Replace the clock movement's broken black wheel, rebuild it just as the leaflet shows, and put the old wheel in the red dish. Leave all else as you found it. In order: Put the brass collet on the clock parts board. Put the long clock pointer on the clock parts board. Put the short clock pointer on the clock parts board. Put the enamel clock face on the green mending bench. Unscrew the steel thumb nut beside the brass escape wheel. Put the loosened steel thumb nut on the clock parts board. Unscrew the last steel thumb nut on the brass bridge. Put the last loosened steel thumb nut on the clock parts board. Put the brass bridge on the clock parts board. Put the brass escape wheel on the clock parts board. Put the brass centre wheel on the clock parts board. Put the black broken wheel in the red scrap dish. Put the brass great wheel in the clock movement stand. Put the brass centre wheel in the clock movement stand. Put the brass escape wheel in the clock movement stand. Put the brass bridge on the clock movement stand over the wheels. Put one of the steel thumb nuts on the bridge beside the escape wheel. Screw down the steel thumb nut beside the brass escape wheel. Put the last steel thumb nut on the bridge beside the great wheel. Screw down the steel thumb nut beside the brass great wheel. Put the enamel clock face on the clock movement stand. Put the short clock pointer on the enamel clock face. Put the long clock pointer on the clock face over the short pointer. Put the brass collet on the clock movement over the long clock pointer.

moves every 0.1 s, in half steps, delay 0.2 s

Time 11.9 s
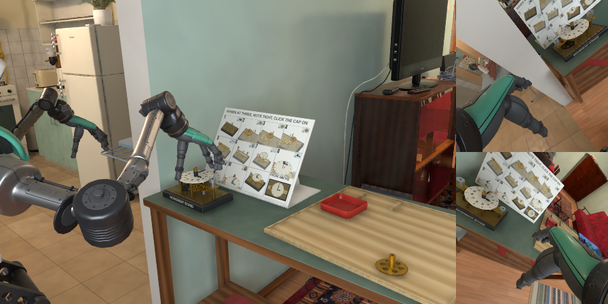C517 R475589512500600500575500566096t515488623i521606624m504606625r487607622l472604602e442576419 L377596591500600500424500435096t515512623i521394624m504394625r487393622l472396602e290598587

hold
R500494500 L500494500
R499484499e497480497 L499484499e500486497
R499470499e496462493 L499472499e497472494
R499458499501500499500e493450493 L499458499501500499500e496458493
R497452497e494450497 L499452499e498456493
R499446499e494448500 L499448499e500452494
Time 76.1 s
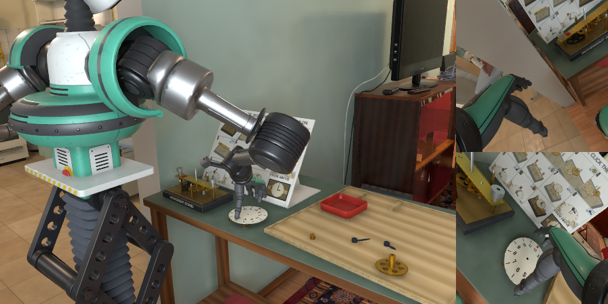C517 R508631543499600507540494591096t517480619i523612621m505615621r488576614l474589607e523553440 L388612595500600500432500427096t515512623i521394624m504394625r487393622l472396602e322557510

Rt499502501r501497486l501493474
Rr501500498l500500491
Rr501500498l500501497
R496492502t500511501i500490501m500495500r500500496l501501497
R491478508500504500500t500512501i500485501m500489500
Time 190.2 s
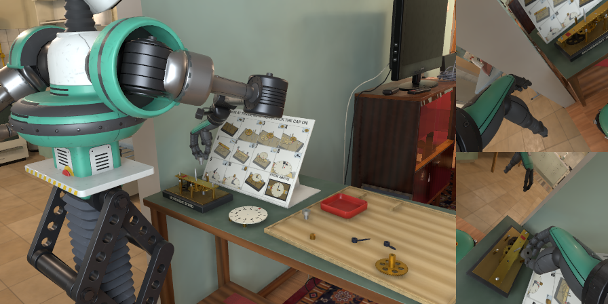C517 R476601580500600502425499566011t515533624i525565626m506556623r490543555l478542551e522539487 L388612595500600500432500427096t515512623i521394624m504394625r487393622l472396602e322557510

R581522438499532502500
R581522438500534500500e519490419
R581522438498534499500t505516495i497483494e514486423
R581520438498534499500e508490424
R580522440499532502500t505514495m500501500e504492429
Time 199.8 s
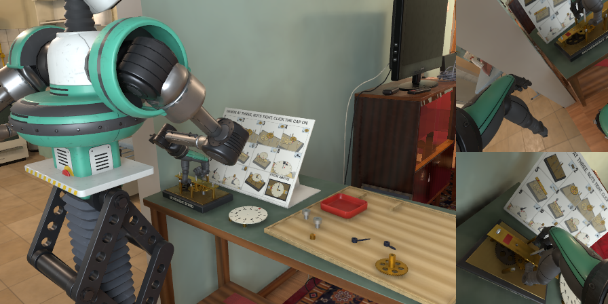C517 R467624583507600503571493570027t516517606i516576607m506543575r490540566l479539560e496566494 L388612595500600500432500427096t515512623i521394624m504394625r487393622l472396602e322557510

R500502500i501495500
Rt501502500i501495500
Ri501495500
Rt500498500i499500500
Rt500500499i500499499m500500499l500500499
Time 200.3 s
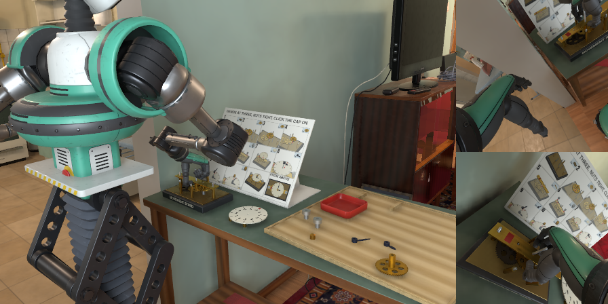C517 R467626583507600503571493570017t517523606i517568608m506543575r490540566l479539560e495567494 L388612595500600500432500427096t515512623i521394624m504394625r487393622l472396602e322557510

Rt500503499i501496499m500500497r500500497l501500497
Rt500504499i501496499
Rt500504499m500500497r500500497l501501497
Rm500500497r500500497l501500497
Rt500505499i500494498m500500497l500500498
Rm500500497r500500497l500500498
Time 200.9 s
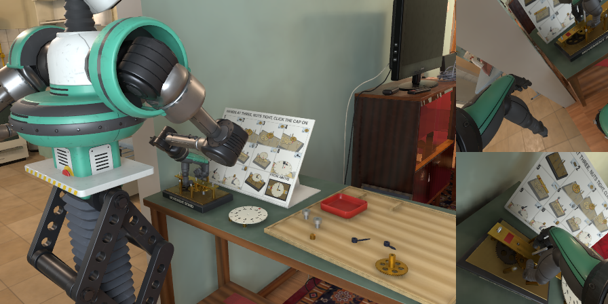C517 R467626583507600503571493570016t517525606i518567607m506544571r490540562l479540556e495567494 L388612595500600500432500427096t515512623i521394624m504394625r487393622l472396602e322557510

Rm500500497r500501497l500500498
R500500500m500500497l500501498
hold
R500498500m500500497r500501498l500501499
R500496500
R500490500
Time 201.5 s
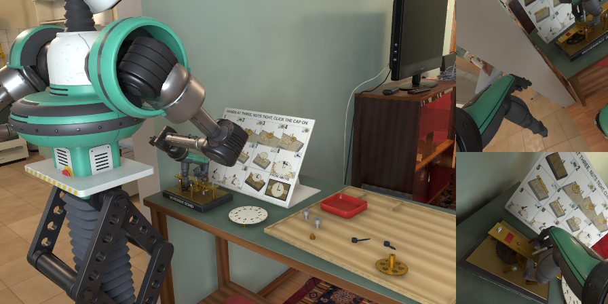C517 R467626583507600503571493570015t517525606i517567607m506544567r490541558l479540553e495567494 L388612595500600500432500427096t515512623i521394624m504394625r487393622l472396602e322557510

R500482500i501493498m500501498r499501499l500501499
R498478499
R498480499t500505498i501492497r499501499
R499484502t501506498i502491496r500501499
hold
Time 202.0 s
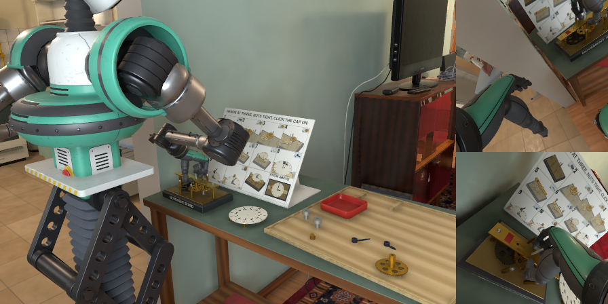C517 R467623583507600503571493570015t517526606i517567608m506545563r490542556l478541551e496566494 L388612595500600500432500427096t515512623i521394624m504394625r487393622l472396602e322557510

hold
hold
Ri501491495
hold
R498498499
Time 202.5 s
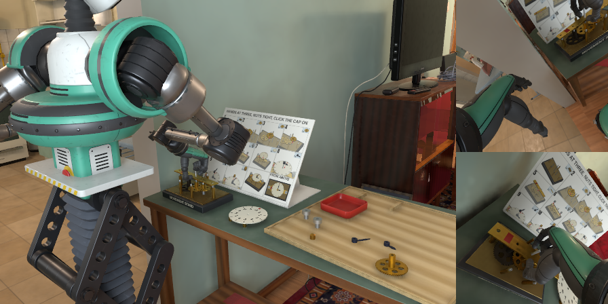C517 R467621583507600503571493570015t518526607i518567609m506545563r490543556l478542551e497566494 L388612595500600500432500427096t515512623i521394624m504394625r487393622l472396602e322557510

hold
hold
R498478499e508490507
R498454499
R498440499
R502436497498502499500
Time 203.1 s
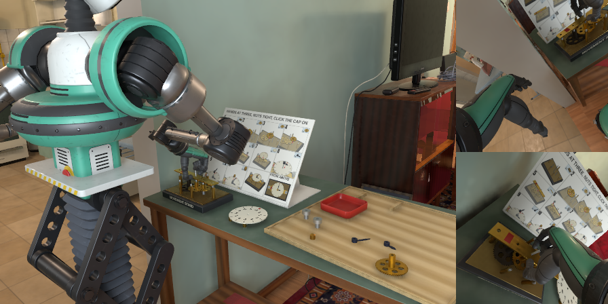C517 R467620583507600503571493570015t517526607i517567608m506545563r490543556l478542551e497565494 L388612595500600500432500427096t515512623i521394624m504394625r487393622l472396602e322557510

R513446485498506499500
R529464473500510500500
R543484460500514500500e531496469
R552496453500516500500e534498460
R555502448500518500500e533502454
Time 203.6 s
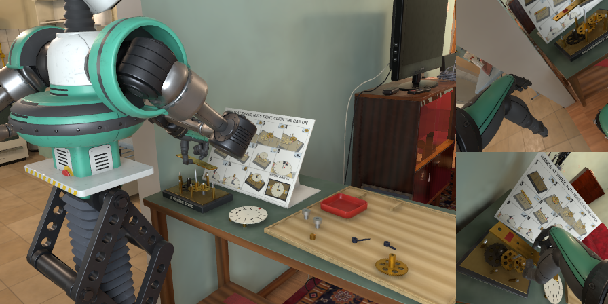C517 R470606580507600503574493567015t518526607i517567608m506545563r490543556l478542551e502562493 L387612595500600500432500427096t515512623i521394624m504394625r487393622l472396602e322557510

R555504448499518502500e531504453
R554506450500518500500t499506497e528504454
R554508450500518500500e525502452
R552512449500518500500e523500451
R552516449500518500500e520498452
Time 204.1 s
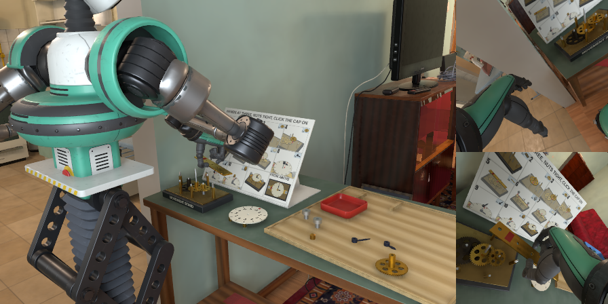C517 R485606566507600502584493554015t518526607i517567608m506545563r490543556l478542551e510563481 L388612595500600500432500427096t515512623i521394624m504394625r487393622l472396602e322557510

R551518451500518500500
R551518451500516500500
R551518451498516499500
R552518449498518499500
R551518451500518500500
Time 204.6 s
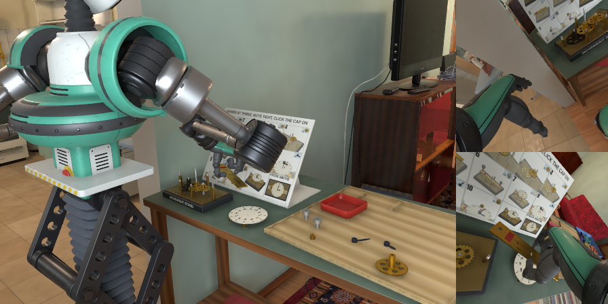C517 R499611552506600502591494540015t518526607i517567608m506545563r490543556l478542551e516563467 L388612595500600500432500427096t515512623i521394624m504394625r487393622l472396602e322557510

R551520451500518500500t498506497e515488453
R553518452500516500500e514484455
R552516449500516500500e511486456
R552518449500518500500e509486457
R551518451500518500500
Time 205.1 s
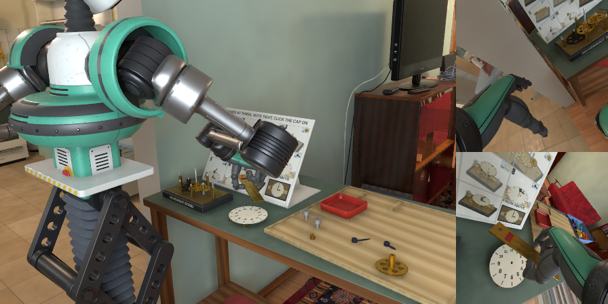C517 R513617539506600500597494525015t517526607i517567608m506545563r490543556l478542551e519560454 L388612595500600500432500427096t515512623i521394624m504394625r487393622l472396602e322557510

R551516451501518498500
R551518451501518498500
R554518450498516499500
R551520451500516500500
R545524457500516500500
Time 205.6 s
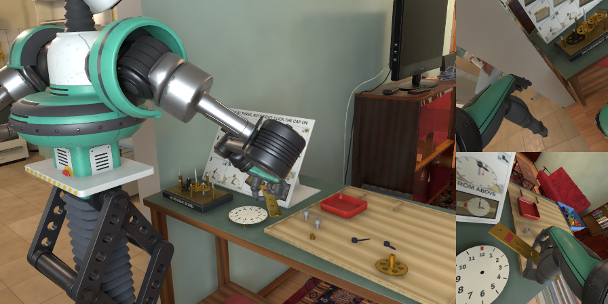C517 R527622525507600500599493508015t517526606i517567608m506545563r490543556l478542551e521557442 L388612595500600500432500427096t515512623i521394624m504394625r487393622l472396602e322557510

R535530467500512500500
R520538481500506500500e498502496
R507546492e496508507
R501544498
R500536500
